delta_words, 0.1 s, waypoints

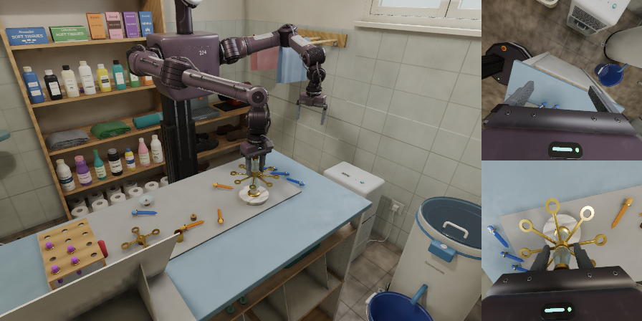R 61 570 934, 1 100 0, -85 0 -52, 47. L 330 497 1279, 0 100 0, 85 0 -53, 110. Base. Camera 1521, 1 49 87, 100 -1 0

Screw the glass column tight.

R down 2 away 1 tipaway 0 L right 1 tipaway 0 B500499500
